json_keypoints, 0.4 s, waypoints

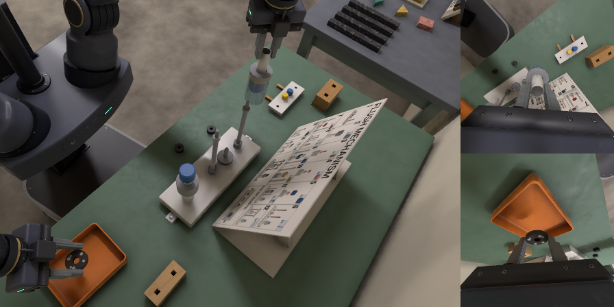R 435 -307 72, 41 38 -83, -69 73 0, 43. L 551 260 280, 0 0 -100, 74 67 0, 25. Base. Camera 714 -297 758, -17 49 -86, 86 50 11
{"right": {"points": [386.2, -352.6, 172.0, 456.5, -329.4, 72.5, 413.3, -283.7, 72.5]}, "left": {"points": [551.4, 259.5, 399.6, 567.6, 274.6, 279.6, 534.2, 244.7, 279.7]}, "base": [0.0, 0.0, 0.000]}

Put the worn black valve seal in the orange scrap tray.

{"right": {"points": [387.4, -354.3, 129.9, 454.7, -328.2, 30.3, 417.7, -288.8, 30.4]}, "left": {"points": [551.2, 258.8, 400.0, 564.3, 271.7, 280.0, 537.4, 247.7, 279.9]}, "base": [0.1, 0.5, 0.000]}
